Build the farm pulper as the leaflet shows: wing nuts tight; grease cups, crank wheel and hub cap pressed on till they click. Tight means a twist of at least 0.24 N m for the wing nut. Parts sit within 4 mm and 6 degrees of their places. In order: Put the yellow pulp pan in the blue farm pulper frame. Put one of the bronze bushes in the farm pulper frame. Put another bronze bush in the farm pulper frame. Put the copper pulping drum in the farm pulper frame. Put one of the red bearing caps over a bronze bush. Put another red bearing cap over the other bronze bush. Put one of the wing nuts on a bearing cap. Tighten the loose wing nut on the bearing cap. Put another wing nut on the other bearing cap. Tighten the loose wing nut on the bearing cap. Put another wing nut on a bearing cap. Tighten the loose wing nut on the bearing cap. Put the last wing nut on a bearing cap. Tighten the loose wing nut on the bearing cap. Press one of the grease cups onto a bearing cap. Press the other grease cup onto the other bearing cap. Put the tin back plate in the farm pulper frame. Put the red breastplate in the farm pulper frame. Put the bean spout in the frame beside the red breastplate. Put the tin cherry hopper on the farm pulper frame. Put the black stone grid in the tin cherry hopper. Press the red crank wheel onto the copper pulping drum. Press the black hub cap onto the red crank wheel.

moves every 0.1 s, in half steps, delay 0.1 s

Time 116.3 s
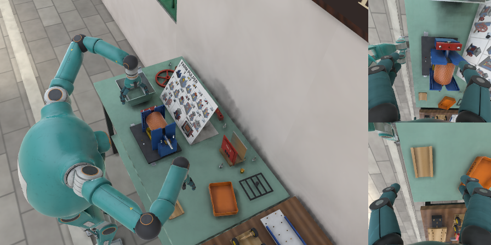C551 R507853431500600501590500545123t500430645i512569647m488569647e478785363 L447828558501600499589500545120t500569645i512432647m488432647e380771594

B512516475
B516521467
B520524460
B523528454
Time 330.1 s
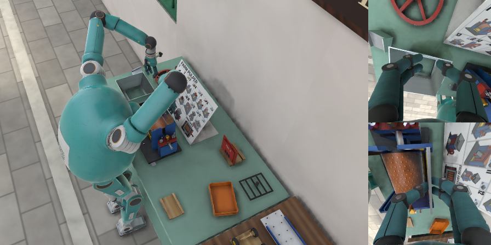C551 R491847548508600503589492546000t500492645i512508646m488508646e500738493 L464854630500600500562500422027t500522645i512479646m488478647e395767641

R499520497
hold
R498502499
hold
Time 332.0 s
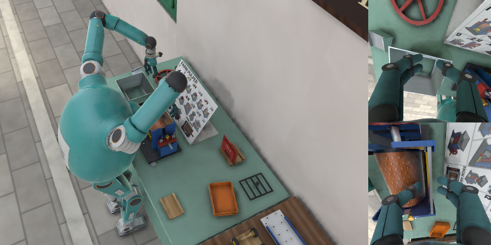C551 R491852547508600503589492546029t500477645i512523646m488523646e500740495 L464854630500600500562500422027t500522645i512479646m488478647e395767641

R497450501
R503456497e496482474
R534468498e511494470
R571480497499500502500e532512464
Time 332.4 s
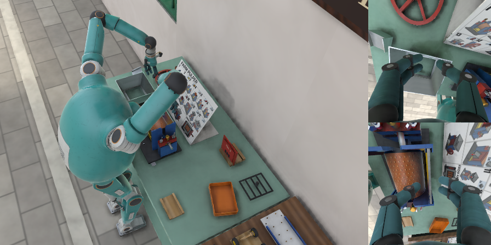C551 R491843547508600503589491546036t500473645i512526646m488526646e500736490 L464854630500600500562500422027t500522645i512479646m488478647e396767641

R599496481
R610502464498500504500
R617502454
R615506449499500502500e538528440
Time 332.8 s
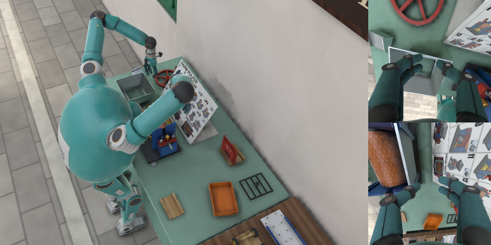C551 R510841543506600503589493546036t500473645i512526646m488526646e509741479 L464854630500600500562500422027t500522645i512479646m488478647e396767641

R611512447497500503500
R610516444
R611514443499502502500
R612510441499502502500e525536459
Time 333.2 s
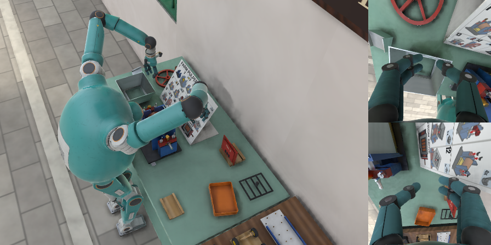C551 R534843531504600501589496546036t500473645i512526646m488526646e517748467 L464854630500600500562500422027t500522645i512479646m488478647e395767641

R612510441498500504500e520534470
R611512443
R608516445497500501500
R603526446497500501500
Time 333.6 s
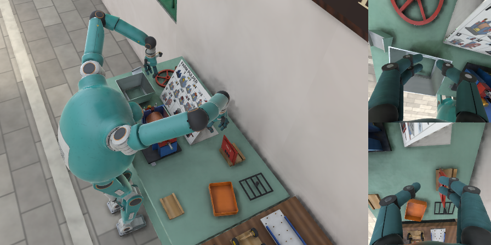C551 R558845518501600501589499545036t500473645i512526646m488526646e522757459 L464853630501600500562500422027t500522645i512479646m488478647e395767641

R578536458
R552544473
R525530489
hold
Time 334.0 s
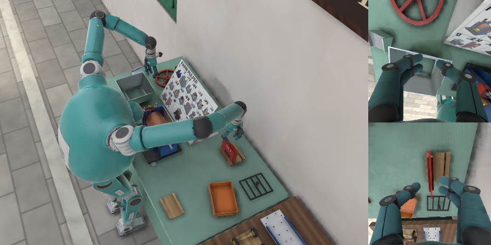C551 R575853509500600500589500545036t500473645i512526646m488526646e527768459 L464854630500600500562500422027t500522645i512479646m488478647e396767641

hold
hold
R499516502e500502509
R498532504500502500500
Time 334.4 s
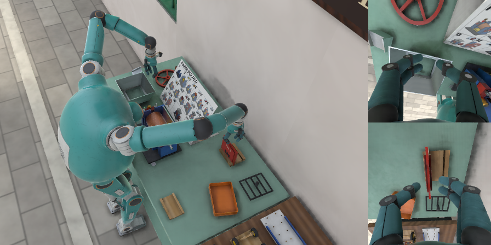C551 R576854508500600500589500545036t500473645i512526646m488526646e527769459 L464854630500600500562500422027t500522645i512479646m488478647e395767641

R498534504
R497528501
R500522500
R500520500
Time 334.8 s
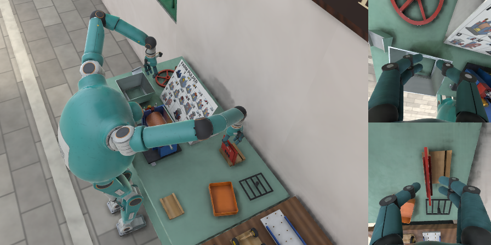C551 R576860509500600500590500545036t500473645i512526646m488526646e528771460 L464854630500600500562500422027t500522645i512479646m488478647e396767641

R502514501
hold
hold
hold
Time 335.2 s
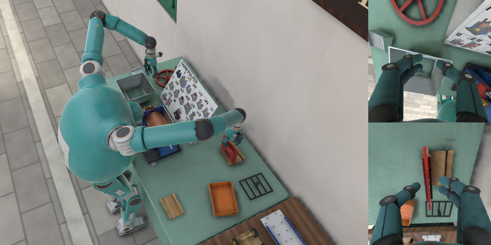C551 R576863509500600500589500545036t500473645i512526646m488526646e528773461 L464854630500600500562500422027t500522645i512479646m488478647e396767641

Rt500505500i500496500m500495500
hold
Rt500505500
Rt500505500i500496500m500495500
Rt500505500i500496500m500495500
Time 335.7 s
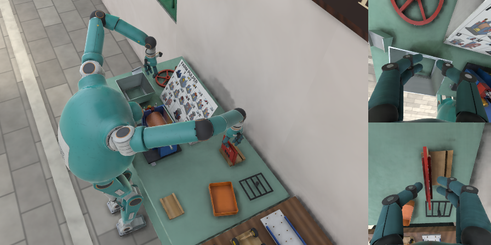C551 R576863509500600500589500545027t500478645i512522646m488521646e528773461 L464854630500600500562500422027t500522645i512479646m488478647e396767641

Rt500505500
Rt500505500i500496500m500495500
Rt500505500i500496500m500495500
Rt500505500
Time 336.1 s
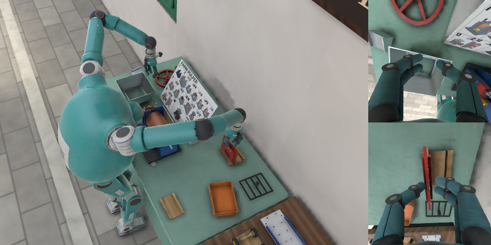C551 R576863509500600500589500545017t500484645i512518646m488516646e528773461 L464854630500600500562500422027t500522645i512479646m488478647e396767641

Rt500505500i500496500m500495500
Rt500505500i500496500m500495500
Rt500505500i500496500m500495500
Rt500499500i500496500m500498500
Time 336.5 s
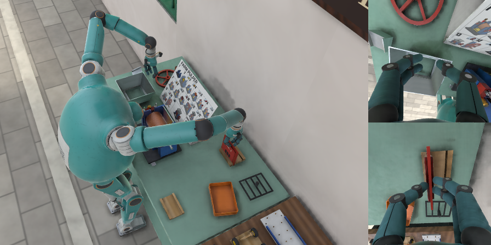C551 R576863509500600500589500545007t500489646i512514646m488511647e528773461 L464854630500600500562500422027t500522645i512479646m488478647e396767641

Rt500499500i500496501m500500499
Ri500496501
Ri500495500m500501500
Ri500494500
